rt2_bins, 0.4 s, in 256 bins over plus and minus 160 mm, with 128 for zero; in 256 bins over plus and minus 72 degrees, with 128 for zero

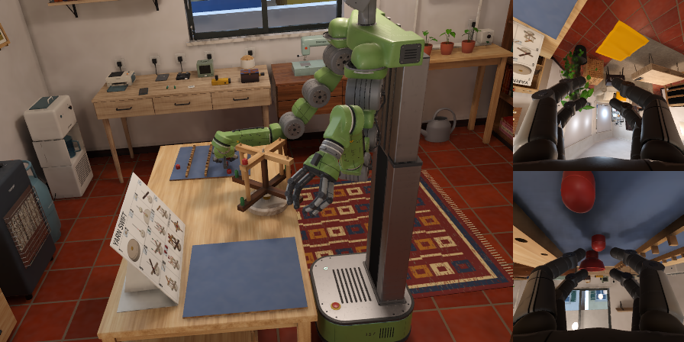R 603 -289 51, 4 -73 -68, 100 5 0, 35, tips 18 -26 146, 18 25 146, -18 25 146, -18 -25 146. L 354 662 385, 54 47 -70, -66 75 0, 37, tips 18 26 146, 18 -26 147, -18 -26 146, -18 26 146. Base. Camera 467 1594 1032, 0 -87 -50, -100 5 -7

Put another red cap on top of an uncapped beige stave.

0 128 128 119 128 128 128 185 128 128 128 128 128 128 128 128 128 128 128 128 128 128 128 128 128 128 181 128 128 128 128 128 128 128 128 128 128 128 128 128 128 128
